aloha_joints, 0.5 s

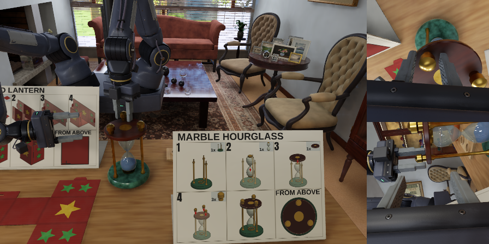R joints 15 67 9 83 51 81 -54, 474 -9 194, -29 96 0, 0 -1 -100, 70. L joints -52 37 -49 112 10 44 159, 424 133 212, 0 0 -100, 40 92 0, 36. Torso joints 580. Base. Camera 1221 332 615, -89 0 -46, -2 100 3
[-0.916, 0.649, -0.847, 1.959, 0.173, 0.775, 2.769, 0.33, 0.255, 1.169, 0.156, 1.445, 0.888, 1.414, -0.939, 0.63, 0.580, 0.000, 0.000, 0.000]

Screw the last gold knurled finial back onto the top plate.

[-0.916, 0.649, -0.846, 1.958, 0.175, 0.776, 2.770, 0.00, 0.254, 1.169, 0.156, 1.445, 0.888, 1.414, -0.939, 0.63, 0.580, 0.000, 0.000, 0.000]
